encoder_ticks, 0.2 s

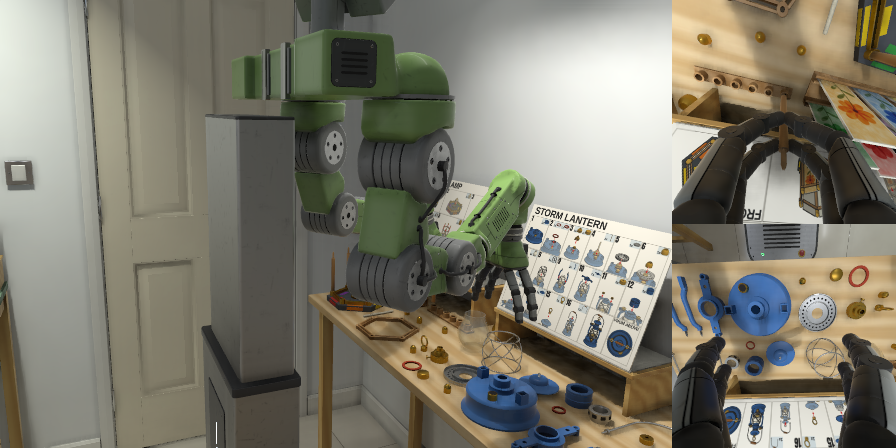R joints -28 -12 83 45 66 -155 4, 460 5 1015, 0 0 -100, 0 100 0, 126, tips 18 -74 147, 18 74 147, -18 74 147, -18 -74 147. L joints 33 24 43 36 39 -107 -75, 601 509 955, 25 6 -97, -22 97 0, 0, tips 18 5 146, 18 -6 146, -18 -11 146, -18 10 147. Torso joints 769. Base. Camera -345 -928 1431, 39 90 -20, 92 -39 2
1728,1914,2988,2557,2801,283,2097,126,18,-74,147,18,74,147,-18,74,147,-18,-74,147,2423,2317,2536,2461,2495,826,1191,0,18,5,146,18,-6,146,-18,-11,146,-18,10,147,769,0,0,2048

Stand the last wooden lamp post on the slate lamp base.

1728,1912,2990,2557,2801,283,2097,126,18,-74,147,18,74,147,-18,74,147,-18,-74,147,2430,2220,2621,2513,2521,770,1232,0,18,-4,141,18,8,138,-18,6,138,-18,-7,138,768,0,0,2048
